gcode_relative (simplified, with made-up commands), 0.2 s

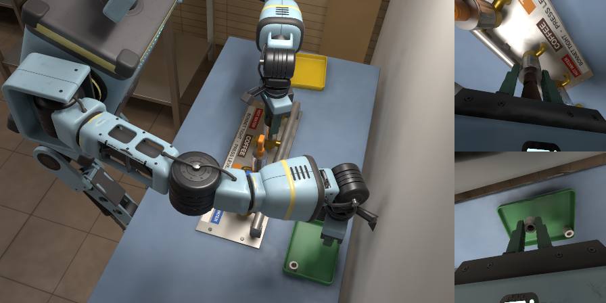R 671 -244 68, 0 0 -100, -6 -100 0, 19. L 473 24 125, -1 -1 -100, -53 85 0, 39. Base. Camera 573 -822 1033, -16 61 -77, 97 26 0

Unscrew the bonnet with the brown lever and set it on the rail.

T1 G91 G1 X0.0 Y0.0 Z0.0 A0.0 B0.0 C0.0 S9.5
T2 G91 G1 X0.0 Y0.0 Z0.0 A0.1 B-0.2 C23.8 S29.2
